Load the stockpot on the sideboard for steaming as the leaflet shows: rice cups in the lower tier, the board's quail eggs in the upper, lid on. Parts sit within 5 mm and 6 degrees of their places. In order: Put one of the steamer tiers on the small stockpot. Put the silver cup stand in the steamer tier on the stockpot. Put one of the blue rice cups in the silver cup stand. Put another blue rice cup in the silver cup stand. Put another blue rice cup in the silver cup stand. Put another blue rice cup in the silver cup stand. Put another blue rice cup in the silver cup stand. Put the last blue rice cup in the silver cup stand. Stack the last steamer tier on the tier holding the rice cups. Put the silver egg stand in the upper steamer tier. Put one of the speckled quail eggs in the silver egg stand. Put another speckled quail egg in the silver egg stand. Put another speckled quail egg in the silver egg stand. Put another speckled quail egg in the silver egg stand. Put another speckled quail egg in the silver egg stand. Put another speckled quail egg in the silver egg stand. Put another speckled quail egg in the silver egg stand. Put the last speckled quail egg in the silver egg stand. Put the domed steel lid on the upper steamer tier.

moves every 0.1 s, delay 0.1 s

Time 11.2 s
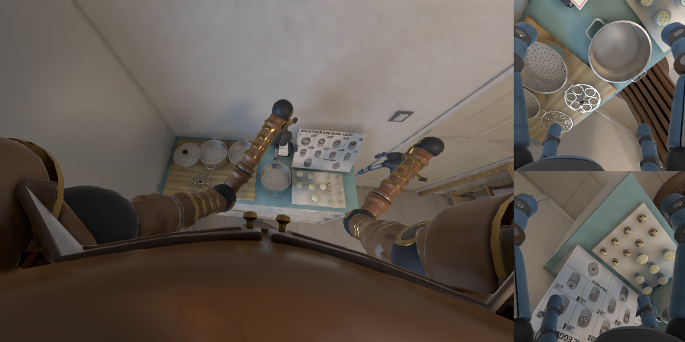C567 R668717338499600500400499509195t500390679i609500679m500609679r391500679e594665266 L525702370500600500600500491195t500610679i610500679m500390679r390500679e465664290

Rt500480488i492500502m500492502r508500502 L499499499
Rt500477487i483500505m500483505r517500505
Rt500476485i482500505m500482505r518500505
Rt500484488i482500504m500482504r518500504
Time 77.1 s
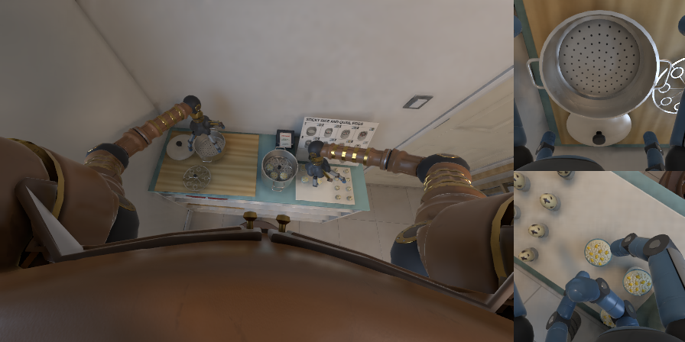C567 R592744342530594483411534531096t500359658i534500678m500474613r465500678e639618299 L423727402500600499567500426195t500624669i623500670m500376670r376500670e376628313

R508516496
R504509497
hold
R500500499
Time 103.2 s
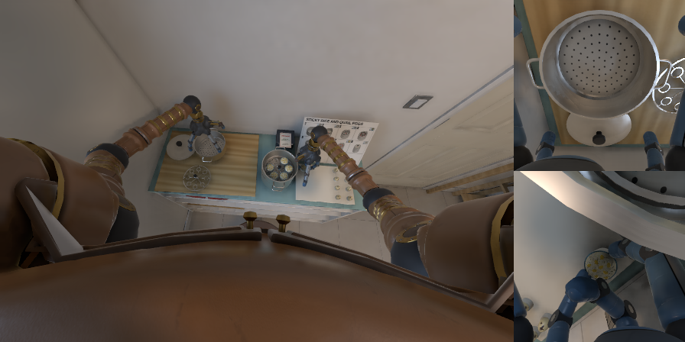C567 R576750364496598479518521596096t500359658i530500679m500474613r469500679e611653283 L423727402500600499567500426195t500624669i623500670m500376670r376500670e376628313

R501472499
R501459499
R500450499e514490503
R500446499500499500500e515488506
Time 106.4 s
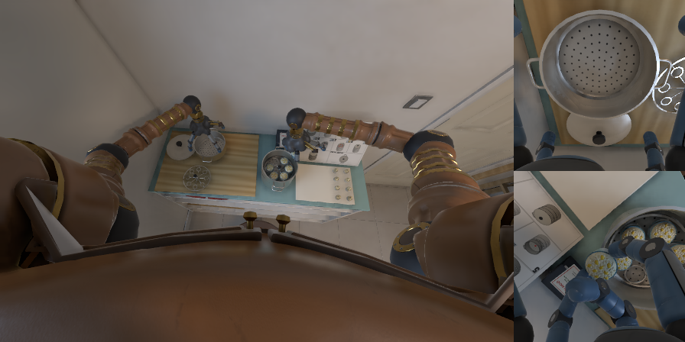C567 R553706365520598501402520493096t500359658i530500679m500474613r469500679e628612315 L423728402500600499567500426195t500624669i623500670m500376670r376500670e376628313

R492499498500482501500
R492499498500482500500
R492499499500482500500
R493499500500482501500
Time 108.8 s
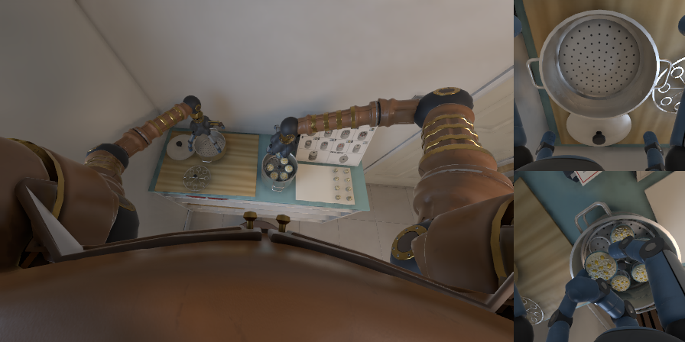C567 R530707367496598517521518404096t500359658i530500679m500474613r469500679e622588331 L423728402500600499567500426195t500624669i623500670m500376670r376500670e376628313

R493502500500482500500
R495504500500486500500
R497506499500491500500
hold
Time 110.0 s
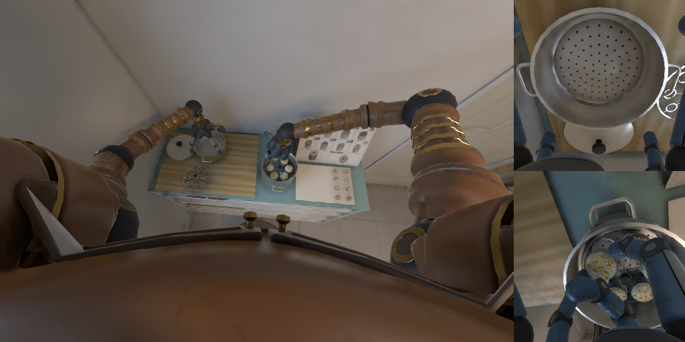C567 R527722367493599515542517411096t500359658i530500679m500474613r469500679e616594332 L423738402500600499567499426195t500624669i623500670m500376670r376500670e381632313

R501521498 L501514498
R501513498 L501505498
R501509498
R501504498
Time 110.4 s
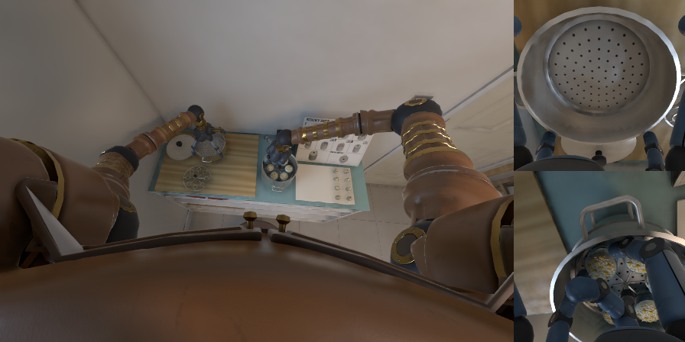C567 R526729367492599515542517411096t500359658i530500679m500474613r469500679e614599331 L423742402500600499567499426195t500624669i623500670m500376670r376500670e382633313

R501501498 L501499499
hold
hold
Ri503500500r497500500
Ri506500500r495500500
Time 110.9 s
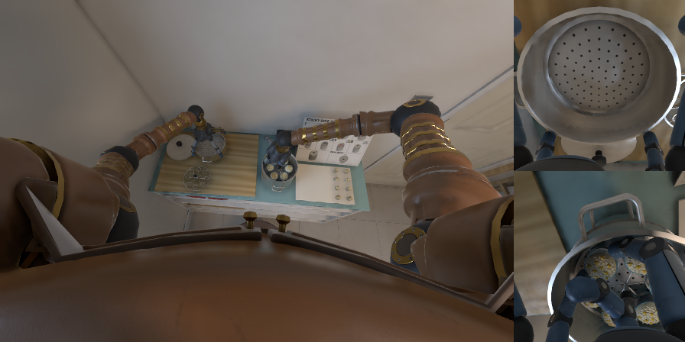C567 R526729367492598516542517411096t500359658i530500679m500474613r470499679e614600331 L423742402500600499567499426195t500624669i623500670m500376670r376500670e382633313

Ri507500500r493500500
Ri507500500
Ri504501501r499500500
Ri500501501r503500500
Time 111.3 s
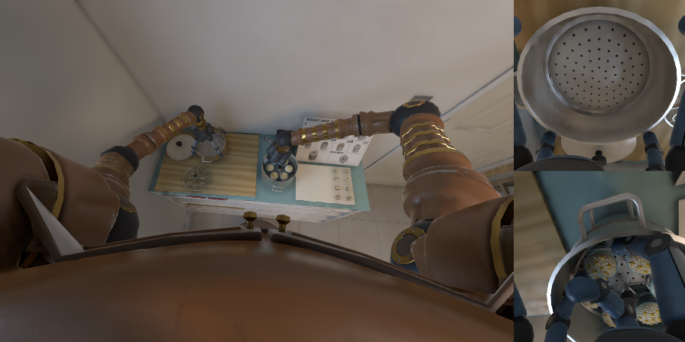C567 R526730367492598516542517411096t500359658i537499679m500474613r463499679e614600331 L423742402500600499567500426195t500624669i623500670m500376670r376500670e382633313

Ri495501501r504500500
Ri493501501
Ri492501500
Ri497500499
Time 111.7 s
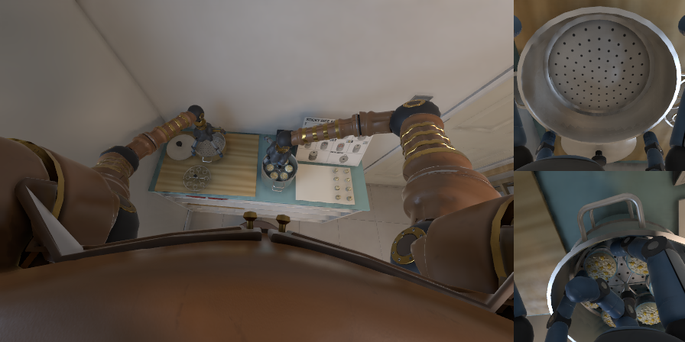C567 R527730367492598516542517411096t500359658i532500680m500474613r467499679e614600331 L423742402500600499567500426195t500624669i623500670m500376670r376500670e382633313

Ri501499499
Ri504499499
Ri505499499 Lt500497503i497500502m500504503r502500502
Ri502500499 Lt500494504i495500503m500506504r504500503
Li495500503m500507504r505500503
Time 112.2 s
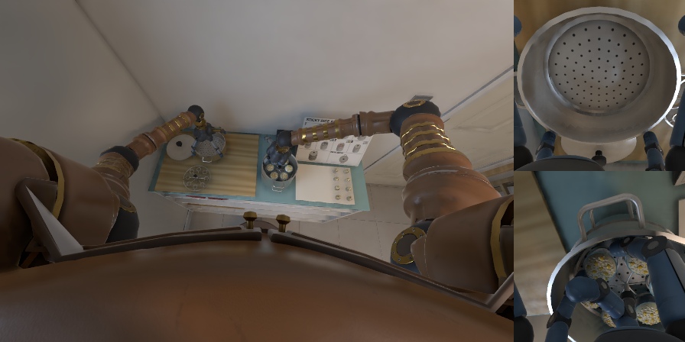C567 R527729367492598516542517411096t500359658i534500679m500474613r467499679e614600331 L423742402500600499567500426195t500623671i622500671m500378671r377500671e382633313

Ri499500500 Lt500495503i496500503m500507504r506500504
Lt500497502i496500502m500506503r505500503
Li496500503m500505503r504500503
Lt500497502i496500503m500504503r505500503
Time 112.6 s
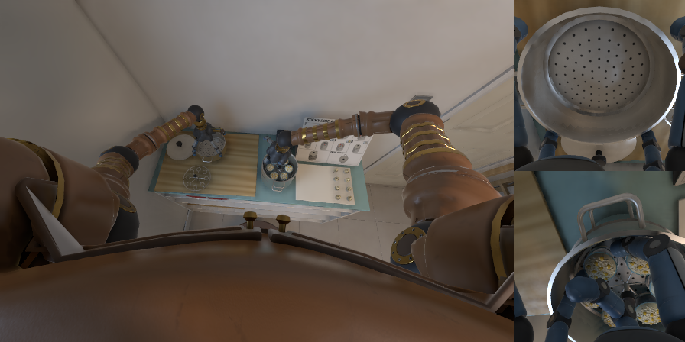C567 R527729367492598516542517411096t500359658i534500678m500474613r467499679e614600331 L423742402500600499567500426195t500617675i617500674m500385676r383500675e382633313

Lt500497502i497500502m500504502r504500503
Lt500496502i495500503m500505502r505500503
Lt500496502i494500502m500506501r505500502
Li495500502m500499500r507500501
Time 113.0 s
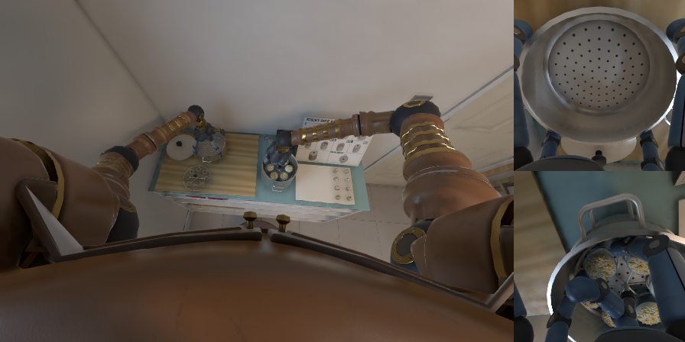C567 R527729367492598516542517411096t500359658i534500678m500474613r467499679e614600331 L423742402500600499567500426195t500613677i613500677m500390678r388500678e382633313

Lt500497502i495500501m500498500r506500501
Lt500496501i498500501r499500500
Rr499500500 Lt500495501
Ri501500500 Lt500498501i494500502m500506502r507500502
Lt500494502i485501504m500514504r516500504
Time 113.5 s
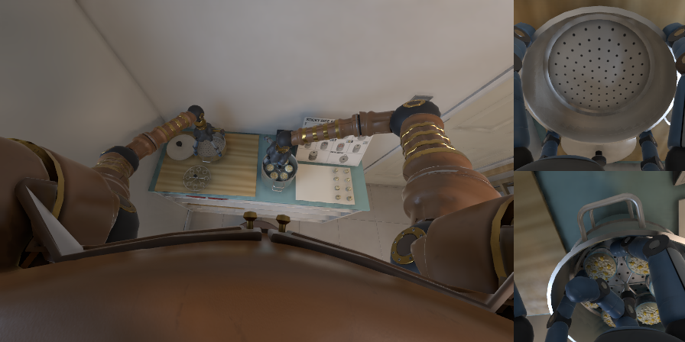C567 R527729367492598516542517411096t500359658i534500678m500474613r466499679e614600331 L423742402500600499567500426195t500609679i609499679m500390679r391500679e382633313

Lt500489504i477501506m500522506r524500505
Lt500487504i476500506m500521506r523500505
R501497499 Lm500519505
R501487499r499501500 Li478500505
R502475499
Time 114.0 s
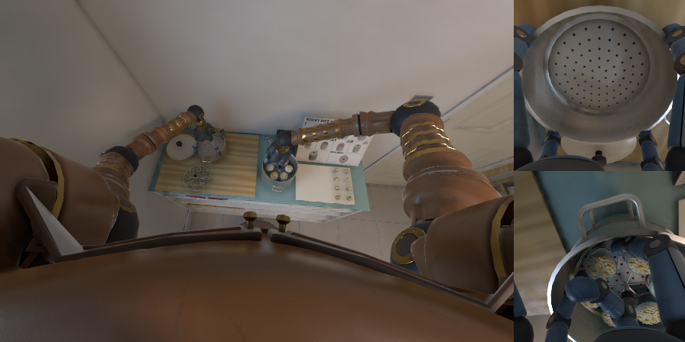C567 R527729367492598516542517411096t500359658i535500679m500474613r466499679e614600331 L423742402500600499567499426195t500608679i608500679m500392679r393501679e382633313

R505462497500503500500
R510457495500507500500 L501497499
R516469492500512500500 L501489499
R521486489500516500500 L502479498
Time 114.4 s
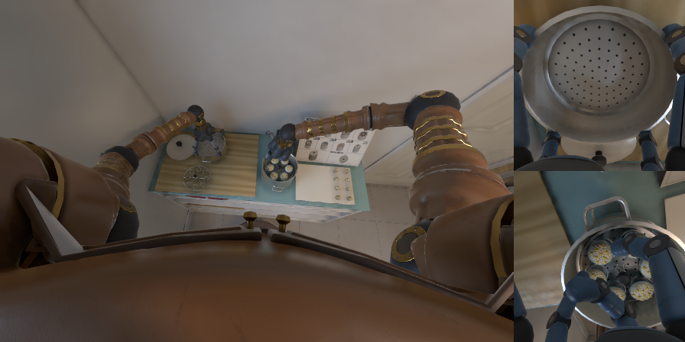C567 R529713366493598517535518408096t500359658i535500679m500474613r465500679e622590330 L423742402500600499567499426195t500608679i607500679m500392679r393501679e382633313

R524496489501518500500 L503469498
R524499489501519500500 L505462497m501519505e489487503
R523500489501519500500 L508459495e489486504
R523500489501519500500 L512459494500501500500e491487505
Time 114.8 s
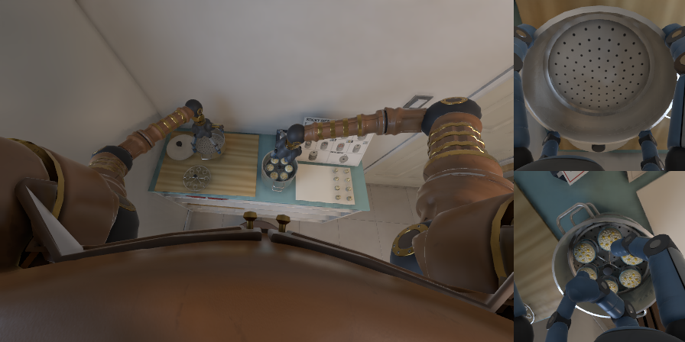C567 R538711362497598519512519403096t500359658i535500679m500474613r465500679e629592324 L424730401500600500567500426195t500608679i607500679m500392679r393501679e377630312

R523500489501518499500 L516460493e494489506
R524500489501518499500 L520462491e497490507
R523500489501518500500 L524465489e500492508
R524500489501518500500 L528468487e503494509
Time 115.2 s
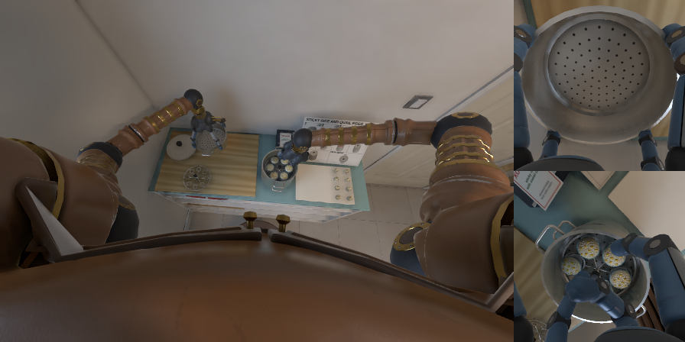C567 R550711358504598520481521404096t500359658i535500679m500474613r465500679e638598313 L431712398500600501567501426195t500608679i608500679m500392679r393500679e373624313

R523500489500518499500 L532472485e506497510
R523500489500519499500 L534477484e509498511
R523500490501519499500 L536482483e511501511
R523500490501518499500 L537486482e514503512
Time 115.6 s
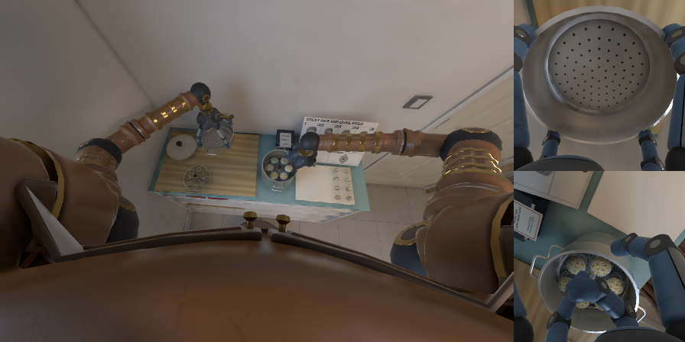C567 R560711354510598519454522414096t500359658i535500679m500474613r465500679e644602305 L445701392500600500567501426195t500608679i608500679m500392679r393500679e375624316

R522500489501518499500 L539489482499501500500t501488503i477501505m502518505r522501505e516504512
R523499489501518499500 L539492482t501488503e518504512
R523499490500518499500 L539495481t501488503e519506512
R523500490500518499500 L539496481t501488504e520507511
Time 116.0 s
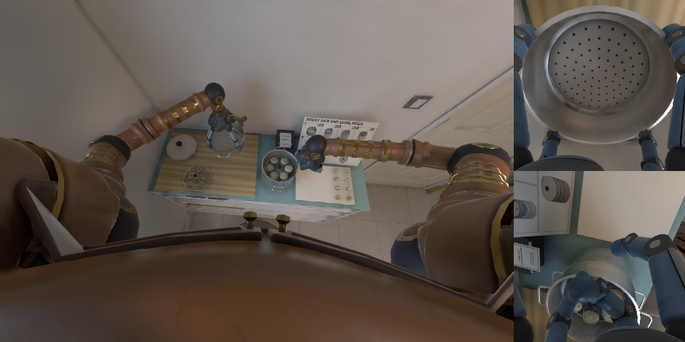C567 R570711349515597517433523430096t500359658i535500679m500474613r465500679e649605296 L462697385500600500566500425195t500608679i608501679m501392679r393501679e381626320

R522500490500518498500 L539497482500501499500t502488504i477500506e522507511
R522499490501519498500 L539498481t502488504e523506511
R522499490501519499500 L539499480t502487503e525507511
R522499490500518499500 L539499481t502487503r522502505e526507512
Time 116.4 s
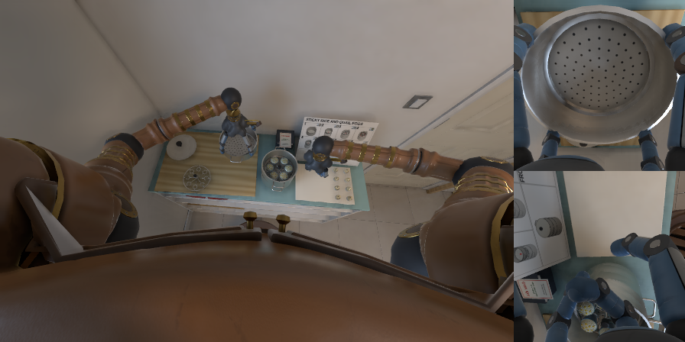C567 R581711345521597513416525452096t500359658i535500679m500474613r465500679e652609286 L479697377500600500566500425195t500608679i608501679m501392679r393501679e391629324

R522500490500518498500 L539499481t502488503e527506512
R523500490500518498500 L539499481t502488504e528506511
R523499490500518499500 L538499481500501499500t502488504e529505510
R522499490500518499500 L538499482t502488504r521502505e530505510
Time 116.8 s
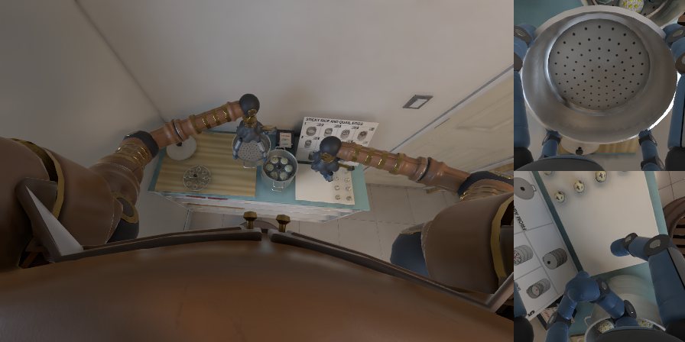C567 R591711341525597506406526477096t500359658i535500679m500474613r465500679e655611278 L497697369500600500566500425195t500608679i608501679m501393679r393501679e402632329

R521499490500518498500 L538499482t502487504e531505509
R522500490500518498500 L538499481500501500500t502487504e532504509
R522499490500519499500 L538500481t502487504m501517505e533503508
R522499490500519499500 L537500482t502488504e532503507
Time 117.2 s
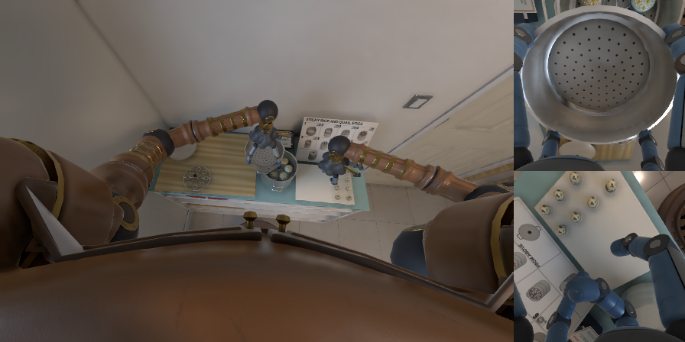C567 R601711337527596499404527505096t500359658i535500679m500474613r465500679e656614269 L514697362500600499565500424195t500608679i608501679m501393679r393501679e416634333

R521499491499518499500 L534501482t502488503e530503506
R522499490499518498500 L531502484t502487503e528502504
R522499490500518498500 L524503488t502487504e522502502
R522499490500518499500 L516504491t502488504e515501501
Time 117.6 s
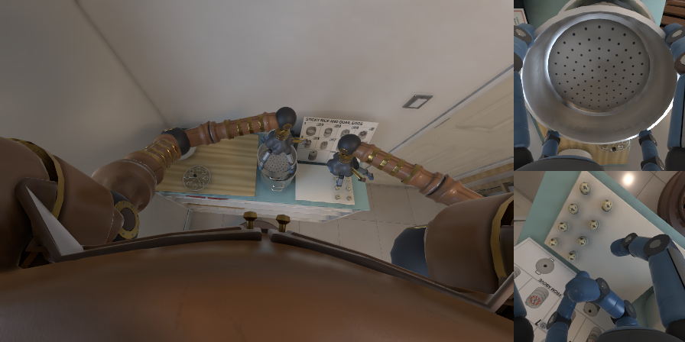C567 R611711333527596491409529531096t500359658i535500679m500474613r465500679e657616261 L529698355499600499565500424195t500608679i608501679m501392679r393501679e428635335

R522500490499518499500 L507502494t503488504
R521500491499518499500 Lt503487504r520502505
R521502491499518499500 Lt503487504
R523504490499518498500e499504489 Lt503487504
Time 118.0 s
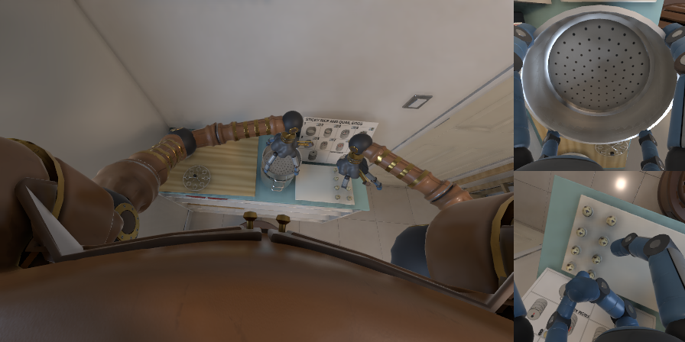C567 R621712329524596483422530555096t500359658i535500679m500474613r465500679e656619254 L532699354500600499565500424195t500608679i608501679m501392679r393501679e429635335

R523508490499519498500e498505490 L499499499t503487504
R522512490500519499500 Lt503488503
R522520490500518499500 Lt503488503
R522529490499517499500 Lt503487504i476501506
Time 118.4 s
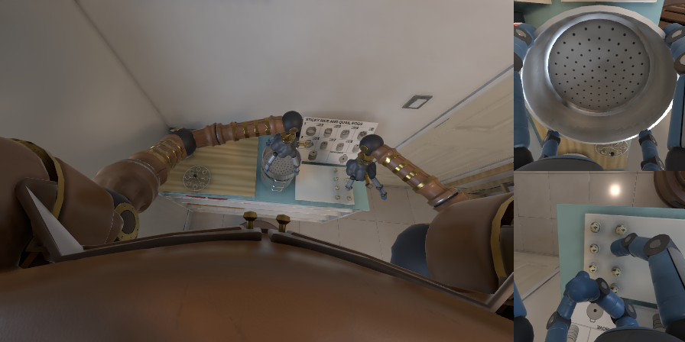C567 R631717325519595475441531575096t500359658i535500679m500474613r465500679e655622248 L532700354500600499565500424195t500608679i608501679m501392679r393501679e430636335

R517539493499513499500 Lt503487504
R511544495500509499500 Lt503488504m502516505
R504538497501505499500 Lt503488504
R500527498 Lt503487504
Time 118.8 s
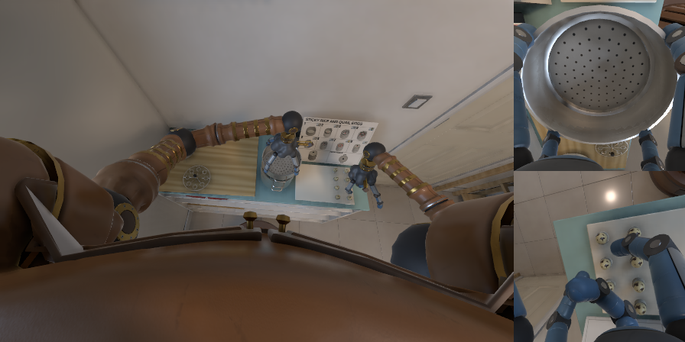C567 R638734322514594470456533584096t500359658i535500679m500474613r465500679e649630248 L532700354500600499565500424195t500609679i608501679m501392680r393501679e429636335

R499513499 Lt503487504
Lt503487504
Lt503487503m502516504
Lt503487503
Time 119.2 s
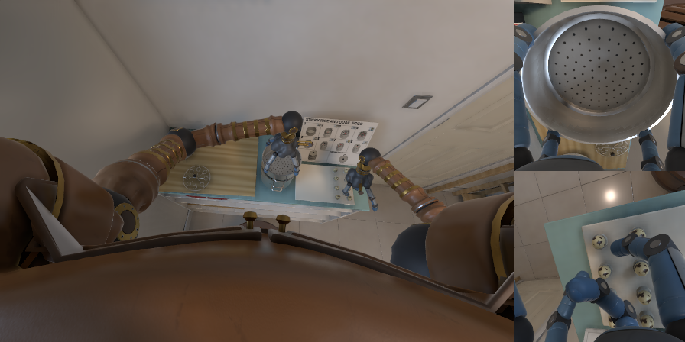C567 R638740322515595471457533584096t500359658i535500679m500474613r465500679e648632248 L532700354500600499565500424195t500609679i608501679m501392680r393501679e429636335

R499499499 Lt503488503
Lt503488504
R498499499 L498499499t503488504
R497499499 L497499499t503488504
Lt503487504
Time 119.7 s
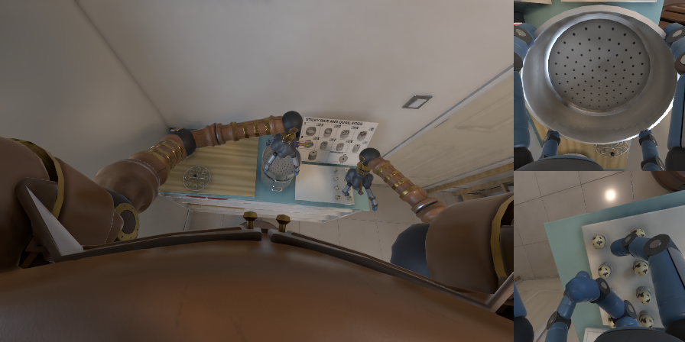C567 R638740322515595471457532584096t500359658i535500679m500474613r465500679e648632248 L532700354500600499565500424195t500609679i608501679m501393679r393501679e429636335

R498498499 Lt503487504r520502505
Lt503487504
Lt503487503m502515504
L499501499t503487503
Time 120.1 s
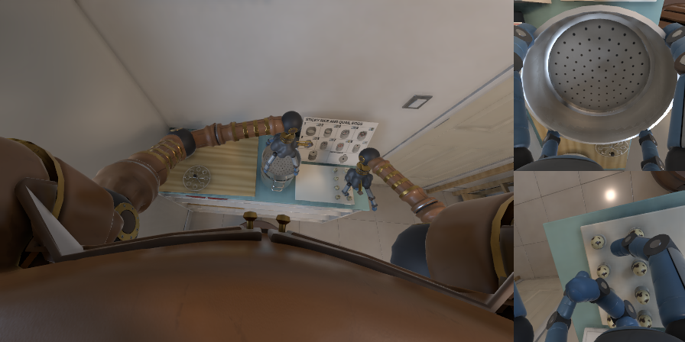C567 R638740322515595471457532584096t500359658i535500679m500474613r465500679e648632248 L532700354500600499565500424195t500609679i608501679m501393679r393501679e429636335

L498507499t503488503
R499499499 L498509499t503488504
L499508499t503488504
L499506499t503487504
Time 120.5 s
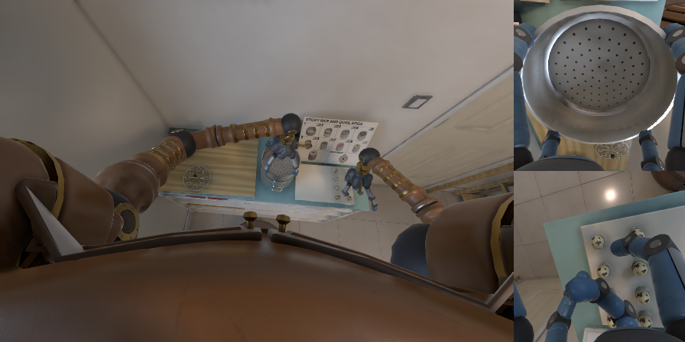C567 R638740322515595471457532584096t500359658i535500679m500474613r465500679e648632248 L532704354500600499565499424195t500609679i608501679m501393679r393501679e429637333

L499506499t503487504
L498504499t503487504
Lt503487504
Lt503487504
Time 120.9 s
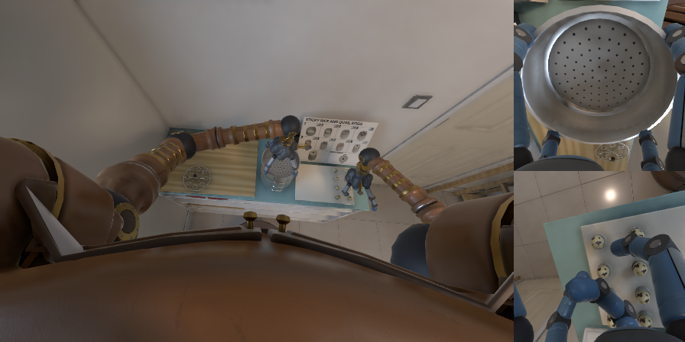C567 R638740322515595471457532584096t500359658i535500679m500474613r465500679e648632248 L532706354500600499565499424195t500609679i608501679m501393679r393501679e429638333

Lt503487504
L499499499t503487503
L499500499t501494502i488500504m501507503r510501503
L499499499t500501500i500500501m500500501r500500501
L499498499i501500500m500499500r499500500
L499498499t500502500i501500500m500499500r499500500
L499494499t500501499i501500500m500499499r499500500
L499486499t500502499i502500500m500498499r498500500
L499481499t500508495i508500495m500492494r490500495e501492508
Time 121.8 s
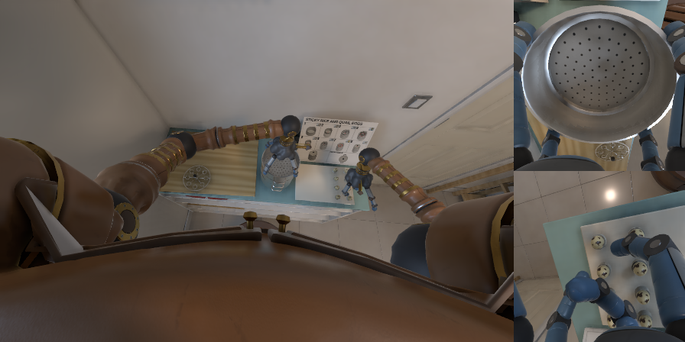C567 R638740322515595471457532584096t500359658i535500679m500474613r465500679e648632248 L532705354500600499565500424195t500611678i611501678m501390679r390501678e429638333

L498481499t500513492i513500492m500486491r486499492e501491509
L498485499m500488492r488499492
L499493499t500506496i507499495
Lt500501499
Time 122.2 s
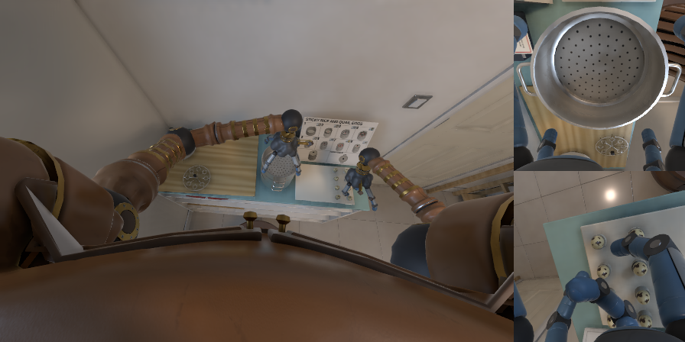C567 R638739322515595471457532584096t500359658i535500679m500474613r465500679e648632248 L532697354500600500565500424195t500623671i621501672m501379672r379500672e429635335

hold
hold
L490493498t500490507i494500504m499505504r506500504
L478487498t500487508i489500507m499511507r511500507
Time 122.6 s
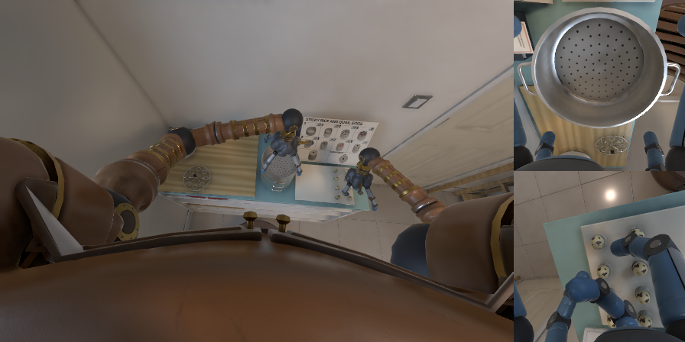C567 R638739322515595471457532584096t500359658i535500679m500474613r465500679e648632248 L531697354500600499565500424195t500624670i623500670m501376670r376500670e428635335

L463489498t500487507i489500507m500512507r512500507e468500494
L451495497t500490503i489500506m500512506r511500506e458501489
L445498497i489500503m500511503r511500503e454501484
L444499497i489500502m500509502r510500502e454500481
